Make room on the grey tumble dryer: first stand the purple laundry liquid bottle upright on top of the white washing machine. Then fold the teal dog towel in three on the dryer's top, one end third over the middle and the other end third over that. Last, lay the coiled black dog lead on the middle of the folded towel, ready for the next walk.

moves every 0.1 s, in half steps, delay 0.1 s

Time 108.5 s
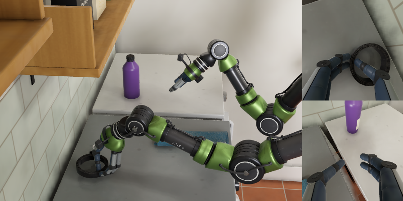C529 R524712663448574543554489584036t500473645i512526647m488526647e616734632 L460729555465593485426482565008t500512645i512487647m488487646e573705528

L550420530500530500500
L562448538500538500500
L572476543500544500500
L573490544501546499500
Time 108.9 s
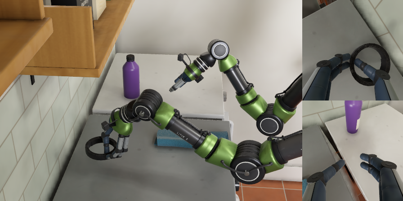C529 R524712663448574543554489584036t500473645i512526647m488526647e616734632 L469718561463592492441482578008t500512645i512487647m488487646e575708528

L574494546501546499500
L576496547501546499500
L576496547500546500500
L576496547500548500500
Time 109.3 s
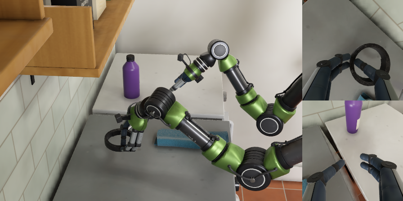C529 R524712663448574543554489584036t500473645i512526647m488526647e616734632 L482717570462592503464482592008t500512645i512487647m488487646e580713528

L574496546500548500500
L574496546501546499500
L574498546501546499500
L574496546501546499500
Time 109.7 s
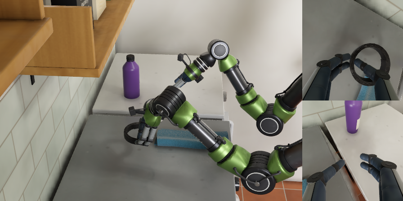C529 R524712663448574543554489584036t500473645i512526647m488526647e616734632 L494717578464592513490482598008t500512645i512487647m488487646e584717529

L574496546501548499500
L574496546501546499500
L573496547499546499500
L573496547499546499500
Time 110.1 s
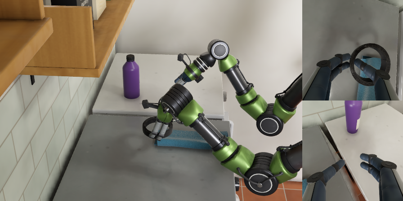C529 R524712663448574543554489584036t500473645i512526647m488526647e616734632 L507717587469592522517482597008t500512645i512487647m488487646e586719530

L572494546500546500500t500487495
L573496544501546499500
L570500544501544499500
L566506540501542499500
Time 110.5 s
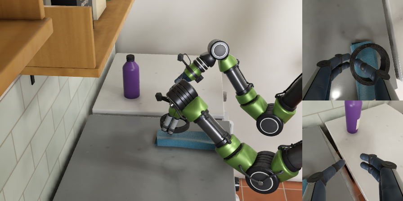C529 R524712663448574543554489584036t500473645i512526647m488526647e616734632 L519716595476592530543483589008t500513645i512487647m488487646e588719533

L555524534501534499500
L541540524501526499500
L525552515500516500500
L514552506
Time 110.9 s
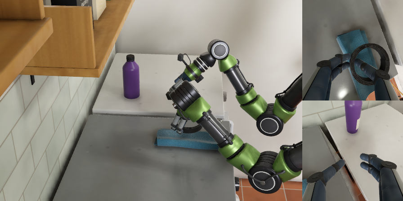C529 R524712663448574543554489584036t500473645i512526647m488526647e616734632 L527722600482592534558482580008t500513645i512487647m488487646e591721534

L506536500
L503516497501500499500
hold
hold
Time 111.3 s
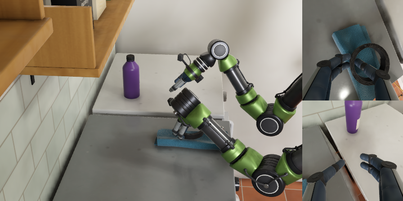C529 R524712663448574543554489584036t500473645i512526647m488526647e616734632 L528727601482592534558482579008t500513645i512487647m488487646e593723534

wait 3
L500502497
L499506496
L499510496
L500510494
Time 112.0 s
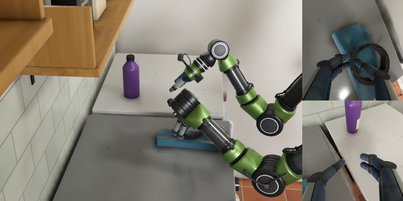C529 R524712663448574543554489584036t500473645i512526647m488526647e616734632 L527728600482592534558482579008t500513645i512487647m488487646e593723533

L502510496
L502510496
L500510497
L500512497
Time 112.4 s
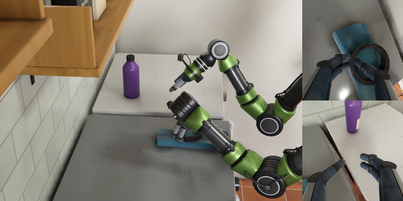C529 R524712663448574543554489584036t500473645i512526647m488526647e616734632 L527730600482592534558482579008t500513645i512487647m488487646e594724533

L500512497
L502512496
L503510497
L503512497
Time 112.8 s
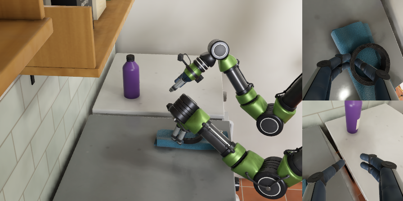C529 R524712663448574543554489584036t500473645i512526647m488526647e616734632 L527732600482592534558482579008t500513645i512487646m488487646e595725532

L501512499
L501512499
L503496497
hold
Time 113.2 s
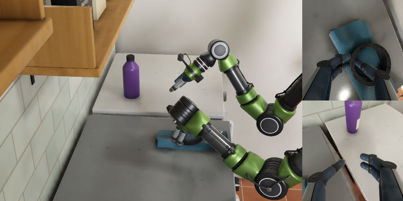C529 R524712663448573543554489584036t500473645i512526647m488526647e616734632 L527734600482592534558482579008t500513645i512487646m488487646e595725532

hold
hold
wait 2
Lt500490496i500509496m500509496
Lt500497499i500503499m500503499
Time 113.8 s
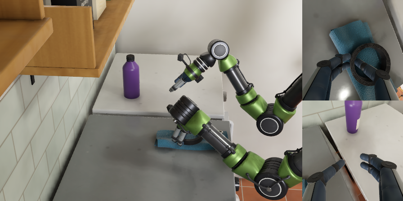C529 R524712663448574543554489584036t500473645i512526647m488526647e616734632 L527733600482592534558482579008t500513645i512487647m488487646e595725532

L500500497t500501500i500499500m500499500
Lt500502500i500498500m500498500
Lt500503500i500496500m500496500
Lt500504500i500495500m500495500
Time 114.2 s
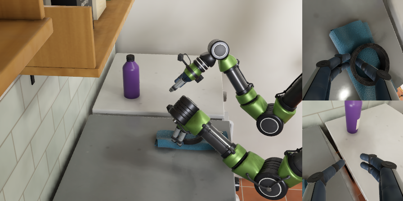C529 R524712663448573543554489584036t500473645i512526647m488526647e616734632 L527733600482592534558482579014t500516645i512485647m488485646e595725532

Lt500508500i500493500m500492500
Li500494500m500494500
Lt500504500
hold
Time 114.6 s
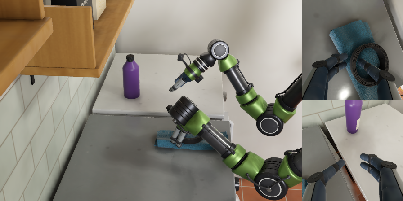C529 R524712663448574543554489584036t500473645i512526647m488526647e616734632 L527733600482592534558482579028t500523646i512478647m488478646e595725532

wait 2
L501474499
L501448499
L499426490499496501500
L495424477496488504500
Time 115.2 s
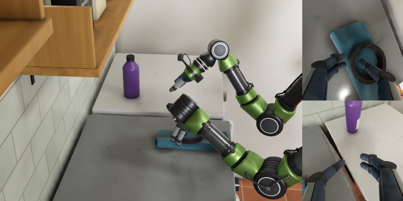C529 R524712663448574543554489584036t500473645i512526647m488526647e616734632 L527728600482592534558482579028t500523646i512478647m488478646e593723533

L489434456495478507500
L484450438494468511500
L479464427494462511500
L478474423494458514500
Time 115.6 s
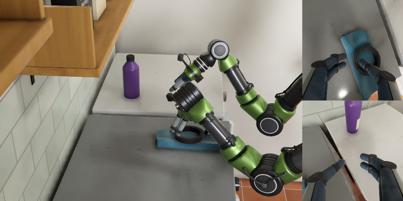C529 R524712663448574543554489584036t500473645i512526647m488526647e616734632 L525718592474592528548487587028t500523646i512478647m488478646e592723532

L478478423492456512500
L478480423491456514500
L477478421491456514500
L477480421492458515500
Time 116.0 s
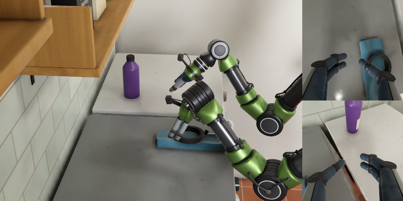C529 R524712663448574543554489584036t500473645i512526647m488526647e616734632 L520714579461591516524494597028t500523646i512478647m488478646e594725528

L478480425494458514500
L479480430492462512500
L483484443493468510500
L488488457495476507500
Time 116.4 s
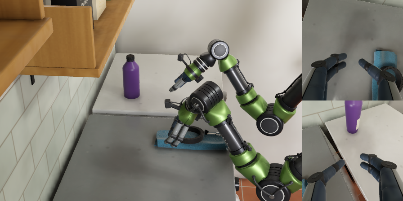C529 R524712663448573543554489584036t500473645i512526647m488526647e616734632 L516710566452588502501499600028t500523646i512478647m488478646e595727526

hold
L500496489
L502498496499498501500
hold
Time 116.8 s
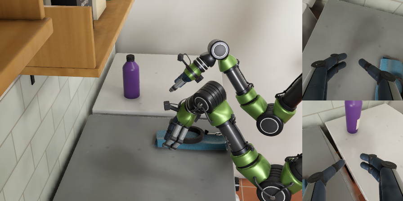C529 R524712663448574543554489584036t500473645i512526647m488526647e616734632 L514709562450587497493500600028t500523646i512478647m488478646e595727526

hold
hold
hold
hold
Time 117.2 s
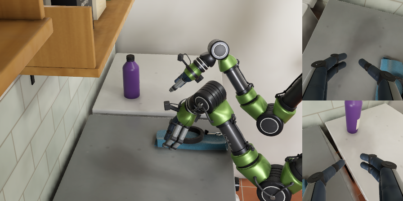C529 R524712663448573543554489584036t500473645i512526647m488526647e616734632 L514709562450587496492500600028t500523646i512478647m488478646e595727526

hold
hold
hold
hold
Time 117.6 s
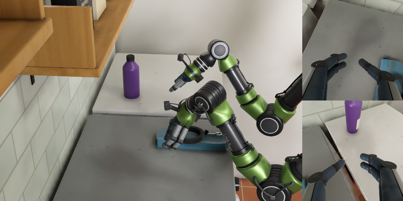C529 R524712663448573543554489584036t500473645i512526647m488526647e616734632 L514709562450587496492500600028t500523646i512478647m488478646e595727526

hold
hold
hold
hold
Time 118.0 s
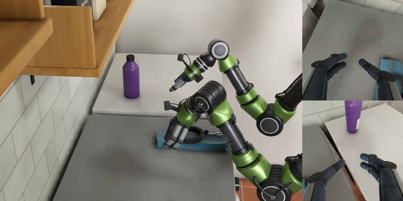C529 R524712663448573543554489584036t500473645i512526647m488526647e616734632 L514709562450587496492500600028t500523646i512478647m488478646e595727526

done
